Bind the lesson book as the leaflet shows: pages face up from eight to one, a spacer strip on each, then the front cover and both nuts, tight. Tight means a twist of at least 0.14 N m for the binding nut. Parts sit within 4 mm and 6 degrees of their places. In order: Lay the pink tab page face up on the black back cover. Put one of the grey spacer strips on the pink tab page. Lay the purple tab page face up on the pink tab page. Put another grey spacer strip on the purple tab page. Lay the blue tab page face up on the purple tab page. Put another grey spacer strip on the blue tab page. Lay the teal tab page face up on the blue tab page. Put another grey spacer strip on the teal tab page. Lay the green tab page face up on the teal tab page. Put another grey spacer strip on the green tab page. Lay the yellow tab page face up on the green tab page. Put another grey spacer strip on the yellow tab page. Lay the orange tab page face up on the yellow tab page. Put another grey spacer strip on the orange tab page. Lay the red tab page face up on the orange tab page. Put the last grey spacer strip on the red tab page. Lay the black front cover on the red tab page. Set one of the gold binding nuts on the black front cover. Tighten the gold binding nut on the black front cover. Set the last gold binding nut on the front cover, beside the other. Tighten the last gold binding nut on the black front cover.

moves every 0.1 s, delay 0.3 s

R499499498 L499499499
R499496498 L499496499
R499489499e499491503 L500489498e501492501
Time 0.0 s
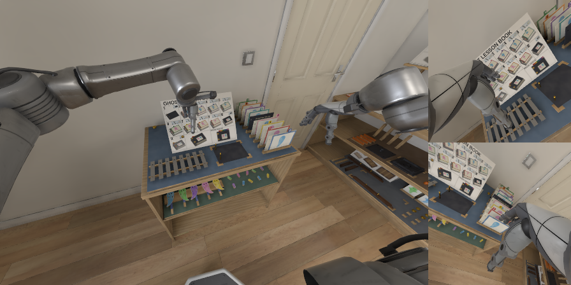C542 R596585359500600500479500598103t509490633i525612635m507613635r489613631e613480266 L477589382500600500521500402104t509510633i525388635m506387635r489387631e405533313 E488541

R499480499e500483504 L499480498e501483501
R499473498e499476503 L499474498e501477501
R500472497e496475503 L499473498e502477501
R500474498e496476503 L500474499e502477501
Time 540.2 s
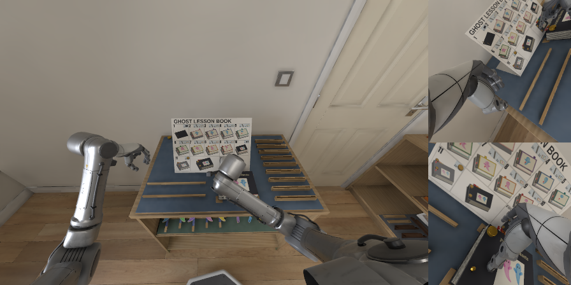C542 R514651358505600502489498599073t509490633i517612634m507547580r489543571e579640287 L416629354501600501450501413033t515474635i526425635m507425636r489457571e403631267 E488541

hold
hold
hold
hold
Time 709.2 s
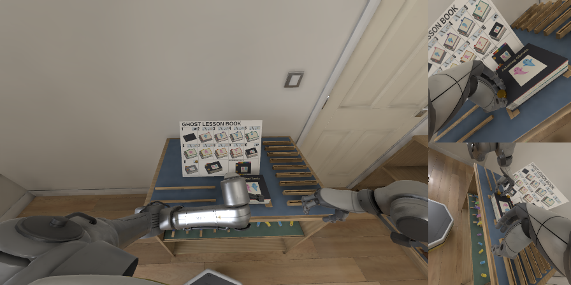C542 R591633302500600500418500557040t514522634i526579635m507579635r489544571e648588211 L521650333500600501492501400018t515468634i526434636m507433635r489455561e441639299 E518541

L498498499499550500500t501484495i498509497m500506497e448466530
L498499499499550499500t501482495i499510497m500507497
L499499500499549499500t501483494
L499498500499549499500t501483495
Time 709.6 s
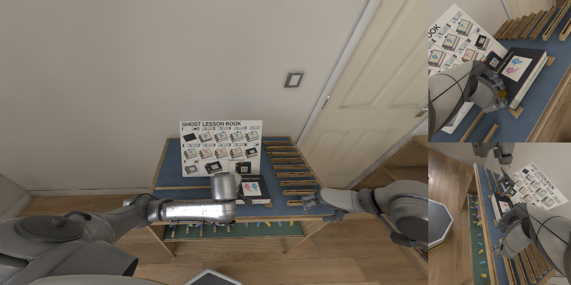C542 R591633302500600500418500557040t514522634i526579635m507579635r489544571e648588211 L521650333500600501459501409018t516468634i526434636m507433635r489453560e428633306 E518541

L499498500499549499500t501483495
L499498500499550499500t501483495
L499498500499550499500t501482495
L499498500498549499500t501482495
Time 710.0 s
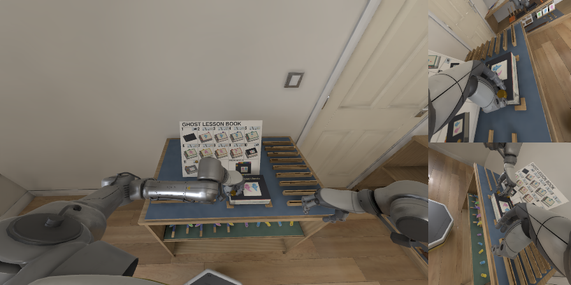C542 R591633302500600500418500557040t514522634i526579635m507579635r489544571e649589211 L521650332499600501410499456018t516468634i527434636m507433635r489453560e412616319 E518541

L499499500498549500500t501482495e525461530
L499498500499549500500t501483495
L499498500499549500500t501483495
L499498500499550500500t501483495
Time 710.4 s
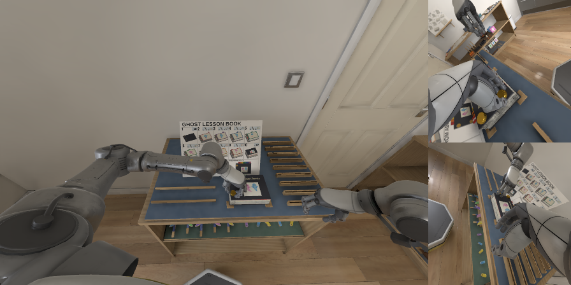C542 R591633302500600500418500557040t514522634i526579635m507579635r489544571e649588211 L521650333500600501403499525017t516468634i527434636m507434635r489453560e412595334 E518541

L500498499499550500500t501483495
L500498499500550501500t501483495
L499499499500550501500t501483495
L499499499500550501500t502483495
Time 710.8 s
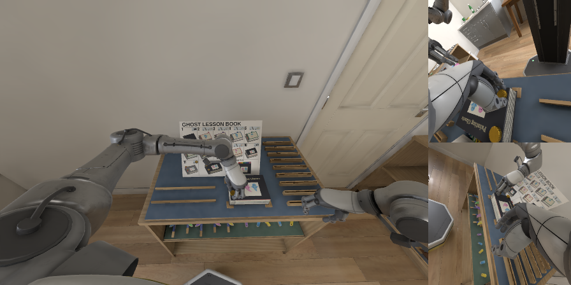C542 R591633302500600500418500557040t514522634i526579635m507579635r489544571e648589211 L520650333500600500448500586017t516467634i527434636m507433635r489453560e426586343 E518541

L499498499500547501500t502483495
L499498499500531501500t502483495
Lt502483495
L499499499t502483495
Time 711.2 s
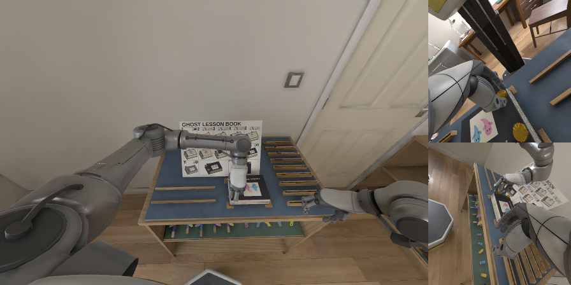C542 R591633302500600500418500557040t514522634i526579635m507579635r489544571e648589210 L521650333501600499507500600017t516467634i527434636m507434635r489453560e444584346 E518541

Lt502483495
Lt501487496i498507497m500505498
Lt500496499i499503499m500502499
Lt500501500i500499500m500499500
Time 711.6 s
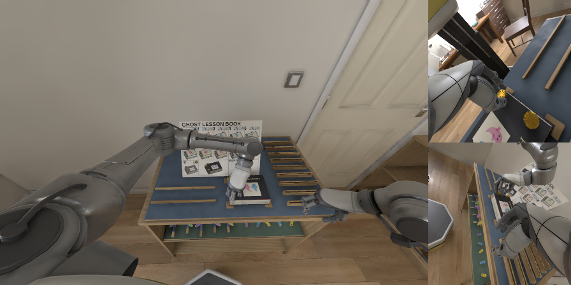C542 R591633302500600500418500557040t514522634i526579635m507579635r489544571e648589210 L521650333500600499541501591017t516467634i527434636m507434635r489453560e451583346 E518541

hold
Li500499500m500499500
Lt500501500i500499500m500499500
Lt500503500i500497500m500497500
Lt499506500i500493500m500493500r500502503
Li499492499r500503507
Lt500502499r500503507
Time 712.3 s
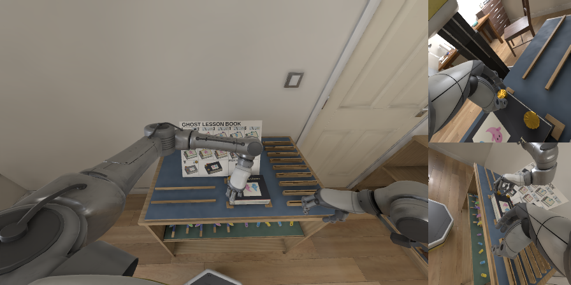C542 R591633302500600500418500557040t514522634i526579635m507579635r489544571e648589210 L521650333500600499541501591022t515470634i527432636m507431635r489453560e451583346 E518541

Lt500500499i499498500r500501506
Lm500499500r500500504
L499499500501499500500r500500503
L499499500501493500500t500500501
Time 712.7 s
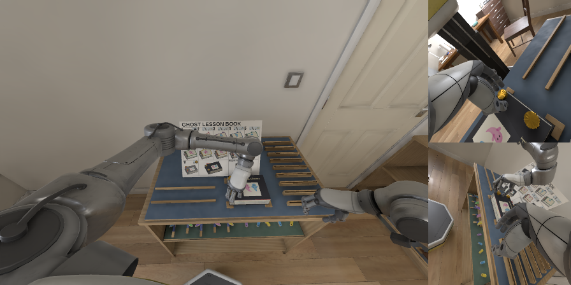C542 R591633302500600500418500557040t514522634i526579635m507579635r489544571e648589211 L521650333500600499541501591034t514475634i526424635m507425635r489456567e451583346 E518541

L499500499500483500500e488500501
L498500499500466500500
L498499499500452500500
L498499500500444499500
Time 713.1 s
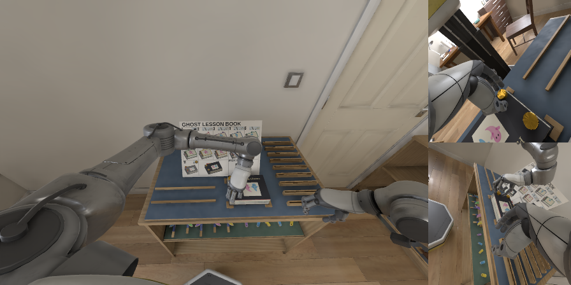C542 R591633302500600500418500557040t514522634i526579635m507579635r489544571e648589211 L521650333499600500535500594035t514475634i526424636m507424635r489456571e450583346 E518541

L498500500500443499500
L498500499500442498500
L499499499500442498500
L498499499500443498500
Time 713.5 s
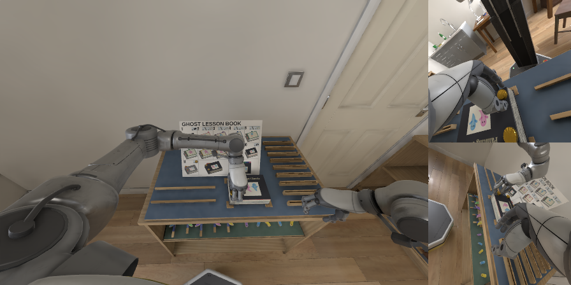C542 R591632302500600500418500557040t514522634i526579635m507579635r489544571e648588210 L521649333498600500469499595034t514475634i526424636m507424635r489456571e436585345 E518541

L498499499500443498500
L499499498501443498500
L500499497501443498500e487557460
L500499498501442499500
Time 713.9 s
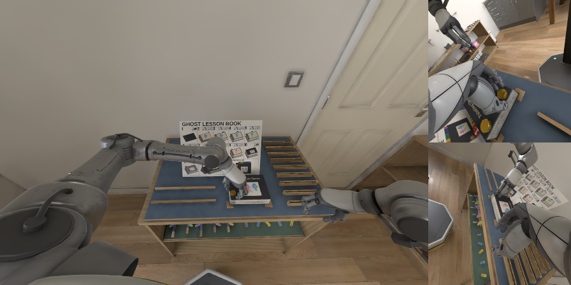C542 R591633302500600500418500557040t514522634i526579635m507579635r489544571e649588211 L520650333498600499410499543034t514475634i526424636m507424635r489456571e416589339 E518541

L500500499501442499500
L501500499502442499500
L500500499502442500500
L500499499502442501500
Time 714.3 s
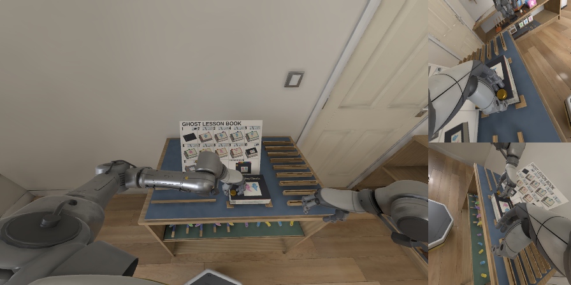C542 R591632302500600500418500557040t514522634i526579635m507579635r489544571e649588211 L521649332500600498403499475034t514475634i526424636m507424635r489456571e410609324 E518541

L499499499501445501500t500497500i500503500m500501501
L499499498501464501500t501494500i500506500m500504501
Lt501494500i500506500m500505500
L499500499t501495500i500506500m500506500
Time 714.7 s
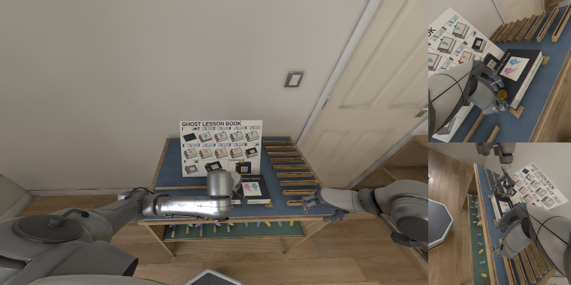C542 R591632302500600500418500557040t514522634i526579635m507579635r489544571e649588211 L521649333502600499461500408034t514474634i526424636m507424635r489456571e426631309 E518541

L498500500501500501500t501496500i500506500m500506500
Lt500501500i500506500m500506500
Li500501499m500506499
Lt501494499i499504499m500502499
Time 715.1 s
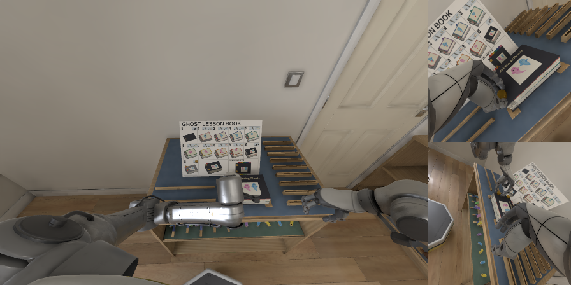C542 R591633302500600500418500557040t514522634i526579635m507579635r489544571e649588211 L521649332501600500481500402022t515469635i526431636m507430636r489456571e436636304 E518541

Lt502486497i499506498m500504498r500500498
L499499498t502481495i499509498m499506497r500500497
Lt501485496i499508498r500500497
L499499499500503500500t501487496r500500497
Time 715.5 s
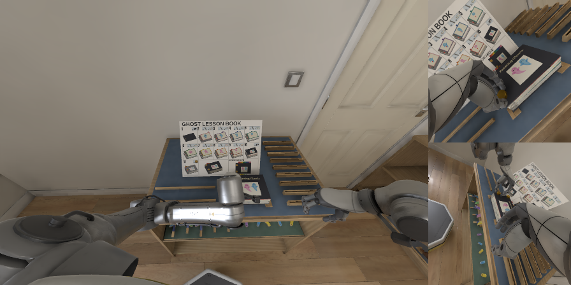C542 R591633302500600500418500557040t514522634i526579635m507579635r489544571e648588211 L521649333500600501481501402020t515469635i526433636m507433636r489456571e436636304 E518541

L499500500500519500500t501487496r500500497e478488513
L499500500500536500500t501487496r500500497
L499499500500546500500t501486496r500499497
L499499499499548499500t501484495i498508497r500499497e453462528
